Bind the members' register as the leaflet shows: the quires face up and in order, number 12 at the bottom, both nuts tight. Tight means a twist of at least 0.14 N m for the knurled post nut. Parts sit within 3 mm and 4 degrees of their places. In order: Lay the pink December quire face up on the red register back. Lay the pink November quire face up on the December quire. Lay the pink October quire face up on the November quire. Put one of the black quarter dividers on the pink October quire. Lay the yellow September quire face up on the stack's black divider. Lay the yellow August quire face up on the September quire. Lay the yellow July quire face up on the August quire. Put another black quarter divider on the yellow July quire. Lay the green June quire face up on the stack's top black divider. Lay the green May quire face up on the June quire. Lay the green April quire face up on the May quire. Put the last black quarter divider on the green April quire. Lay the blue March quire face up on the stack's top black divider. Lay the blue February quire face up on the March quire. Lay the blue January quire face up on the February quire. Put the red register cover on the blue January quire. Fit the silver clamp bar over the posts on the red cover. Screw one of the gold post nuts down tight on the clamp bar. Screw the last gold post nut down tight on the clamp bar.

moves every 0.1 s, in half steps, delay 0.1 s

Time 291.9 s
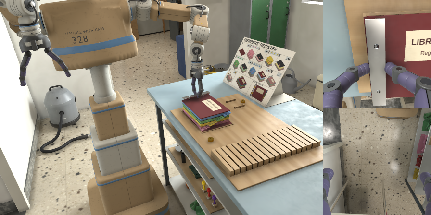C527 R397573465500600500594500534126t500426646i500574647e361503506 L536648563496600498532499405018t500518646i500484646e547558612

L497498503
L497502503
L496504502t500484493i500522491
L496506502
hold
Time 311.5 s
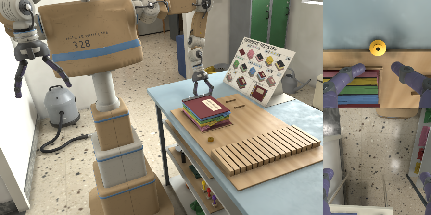C527 R405573439500600500594500534126t500426646i500574647e370503481 L548662580513594467593500536043t500531646i500472646e551544616

L499492501514504505500
L499494501510502504500
L497496503504502501500
hold
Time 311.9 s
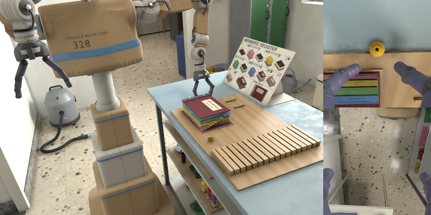C527 R405573439500600500594500534126t500426646i500574647e370503481 L548661581509597476594500534050t500534646i500467646e551540617

hold
L497496500
Lt500506502i500494502
Lt500519504i500480504
Lt500531502i500468502
Lt500532498i500467498
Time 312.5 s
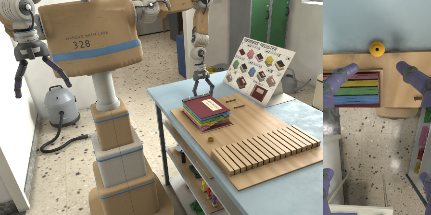C527 R405573439500600500594500534126t500426646i500574647e370503481 L547661581509597476594500533065t500541649i500460649e551540617

Li500477496
Lt500511497
hold
hold
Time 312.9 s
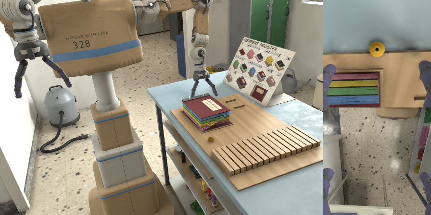C527 R405573439500600500594500534126t500426646i500574647e370503481 L548661581509597476594500533126t500573647i500428647e551540617

Lt500495500i500506500
Lt500487500i500513500
Li500512500
Lt500491500i500511500
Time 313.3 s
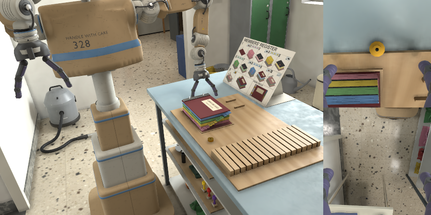C527 R405573439500600500594500534126t500426646i500574647e370503481 L548661581509597476594500533119t500568647i500433647e551540617

Lt500494500i500512500
Lt500495500i500512500
Lt500494500i500511500
Lt500493500i500512495
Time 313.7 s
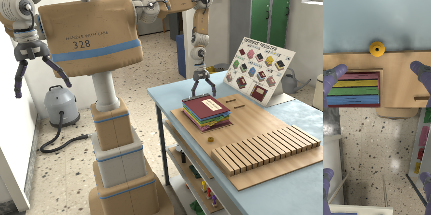C527 R405573439500600500594500534126t500426646i500574647e370503481 L547661581509597476594500533093t500558647i500448647e551540617

Lt500492500i500512491
Lt500492500i500513485
Lt500492497i500511488
Lt500492494i500509493
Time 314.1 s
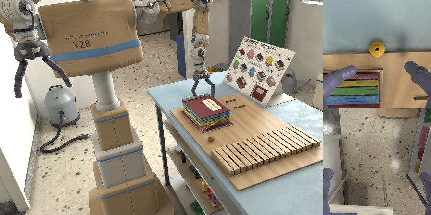C527 R405573439500600500594500534126t500426646i500574647e370503481 L547661581509597476594500533067t500548647i500465638e551540617

Lt500492491i500503498
Lt500489488i500503500
Lt500489490
Lt500491493
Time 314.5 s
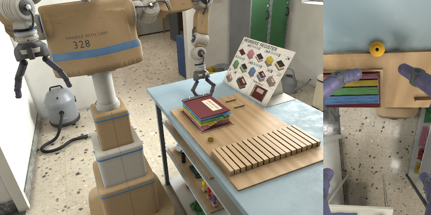C527 R405573439500600500594500534126t500426646i500574647e370503481 L547661581509597476594500533048t500536637i500472631e551540617

Lt500499502i500503499
Li500508497
Lt500502500i500499500
Lt500498496i500497501
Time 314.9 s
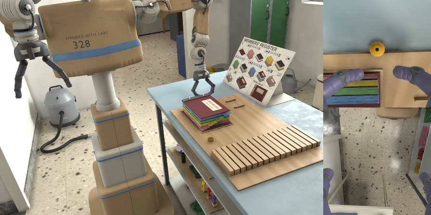C527 R405573439500600500594500534126t500426646i500574647e370503481 L548661581509597476594500533038t500531634i500476630e551540617

Li500496501
hold
Lt500498499
hold
Lt500499500
hold
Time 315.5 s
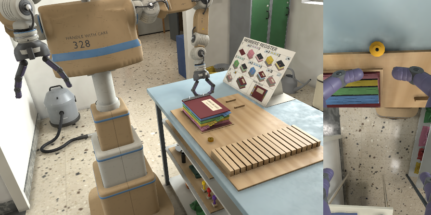C527 R405573439500600500594500534126t500426646i500574647e370503481 L548661581509597476594500533037t500527630i500474630e551540617

hold
L497502503493500499500
L496504507484502496500
L495506511479504494500
L496506513476504491500
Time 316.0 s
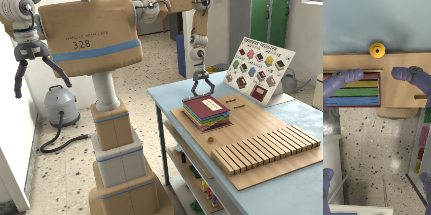C527 R405573439500600500594500534126t500426646i500574647e370503481 L547662582510594467595501532037t500527630i500474630e551542616

L493508513473504488500
L495510514471504490500
L495510514471504490500
L495508511473504491500e491570492
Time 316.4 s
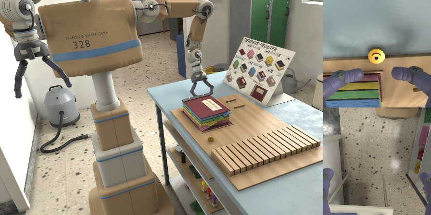C527 R405573439500600500594500534126t500426646i500574647e370503481 L547664583514586452596500529037t500527630i500474630e552550614

L493506510477502492500e486564500
L493506510481502494500e483552509
L495502506487500496500e489534503
hold
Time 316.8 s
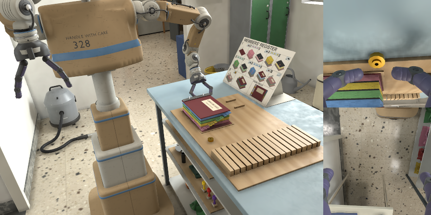C527 R405573439500600500594500534126t500426646i500574647e370503480 L546666585517577439596500527037t500527630i500474630e549562613

L499496499499500499500
hold
L497500500
L499512499
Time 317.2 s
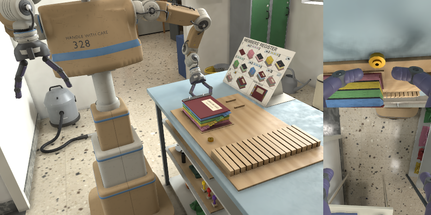C527 R405573439500600500594500534126t500426646i500574647e370503480 L546666585517577438596500527037t500527630i500474630e549564613

L498522496
L500522494
L500516494
L498508496
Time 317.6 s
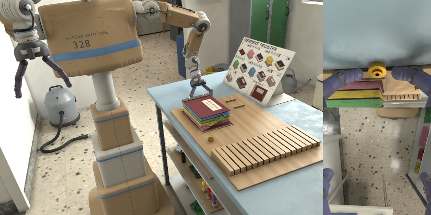C527 R405573439500600500594500534126t500426646i500574647e370503480 L547670584517576438596500527037t500527630i500474630e548568613

hold
hold
hold
Lt500495500i500505500
hold
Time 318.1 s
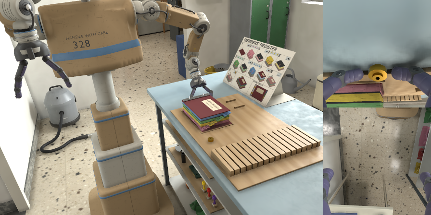C527 R405573439500600500594500534126t500426646i500574647e370503480 L547671583517577438596500527037t500527630i500474630e548569612

Li500505500
Lt500497500i500505500
Li500505500
Lt500498500i500505500
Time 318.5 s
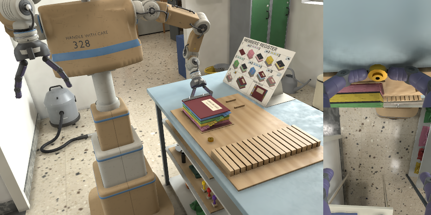C527 R405573439500600500594500534126t500426646i500574647e370503480 L547671583517577438596500527025t500522630i500480630e548569612

Li500500501
Lt500500499i500503498
Lt500497498i500506496
Lt500496497i500509495
hold
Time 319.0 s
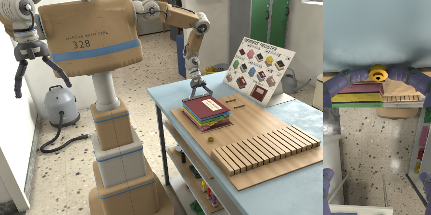C527 R405573439500600500594500534126t500426646i500574647e370503480 L547671583517577438596500527023t500521630i500482630e548569612

Lt500494498i500508497
hold
hold
L497492503i500508497
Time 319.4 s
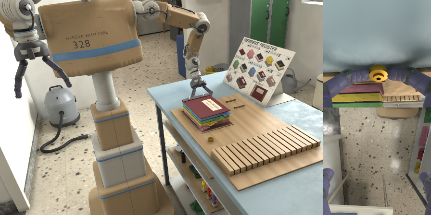C527 R405573439500600500594500534126t500426646i500574647e370503480 L547671583517577438596500527021t500520629i500483629e548569612

L497488503
L499484504
L497482503
L497486503
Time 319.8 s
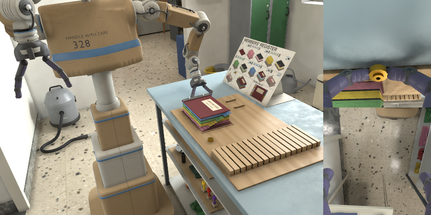C527 R405573439500600500594500534126t500426646i500574647e370503480 L547670584517577438596500527021t500520630i500483630e548567613

hold
hold
hold
L496480504503498500500
L495466506507494501500
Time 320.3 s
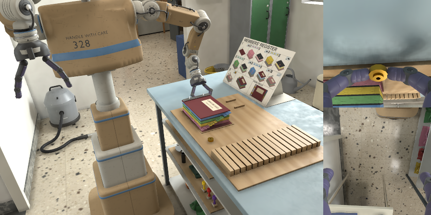C527 R405573439500600500594500534126t500426646i500574647e370503480 L547668584517577438596500527021t500520630i500483630e548566613

L495462506513486504500
L496466504516478507500
L495468506519472509500
L493468507522466512500
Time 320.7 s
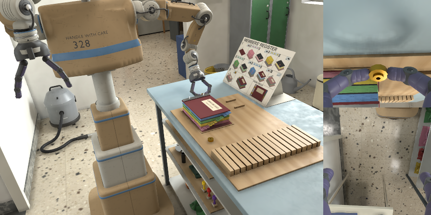C527 R405573439500600500594500534126t500426646i500574647e370503480 L546662585521582447593500536021t500520630i500483630e551556614

L492470506525464515500
L493472504523462516500
L495474506522462518500
L495474506522460521500
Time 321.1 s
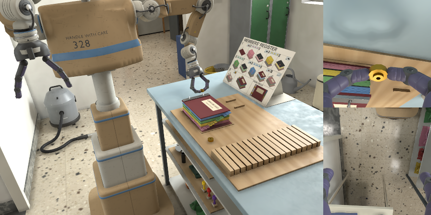C527 R405573439500600500594500534126t500426646i500574647e370503480 L545656587524591467580500560021t500520630i500483630e551542615

L497474506521460522500
L499474507521460522500
L499476507519458523500
L500476506516456526500
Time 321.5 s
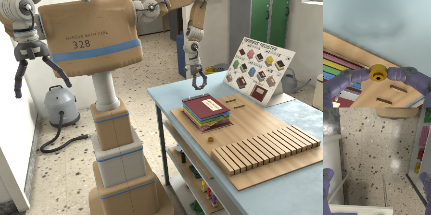C527 R405573439500600500594500534126t500426646i500574647e370503480 L545652588517598486560501580020t500520630i500483630e550532616

L502478504515458528500
L502478504514458529500
L502478504512456531500
L501480501509458531500
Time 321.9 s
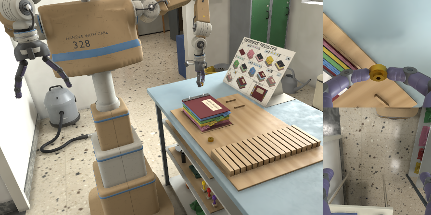C527 R405573439500600500594500534126t500426646i500574647e370503480 L545647589500600499533501595020t500520630i500484630e549528616

L501480496504460531500t500494497i500509497
L503482491502460532500
L502482489501460531500
L502484486498462531500
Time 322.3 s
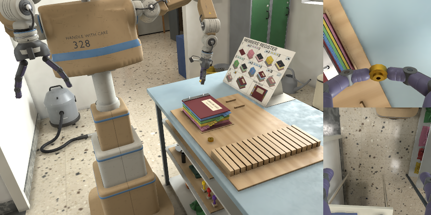C527 R405573439500600500594500534126t500426646i500574647e370503480 L545644588477597500503500600020t500520629i500484630e549528616

L504486481497464530500
L505490474494466530500
L505490466492468529500
L504492460490470529500
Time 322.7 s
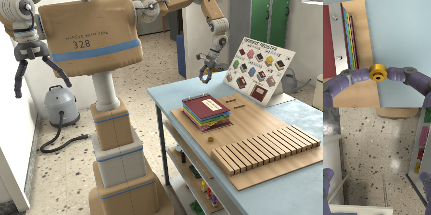C527 R405573439500600500594500534126t500426646i500574647e370503480 L546641583457590489475500597020t500520629i500484630e551532615

L507494452490472529500
L508498445487474529500
L508500436485474527500
L509500429484476526500
